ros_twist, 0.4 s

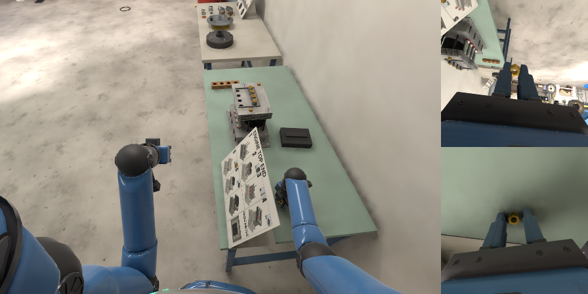R 540 -196 15, 0 0 -100, -83 -56 0, 32. L 488 273 365, 67 9 -74, -14 99 0, 16. Base. Camera 104 13 924, 61 10 -79, 17 -99 0

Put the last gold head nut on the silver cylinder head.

right_twist: {linear: {x: 0.000, y: 0.000, z: 0.000}, angular: {x: 0.00, y: 0.00, z: 0.00}}
right_gripper: {position: 0.000}
left_twist: {linear: {x: 0.000, y: 0.000, z: 0.000}, angular: {x: 0.00, y: 0.00, z: 0.00}}
left_gripper: {position: 0.000}
cmd_vel: {linear: {x: 0.000, y: 0.000}, angular: {z: 0.000}}
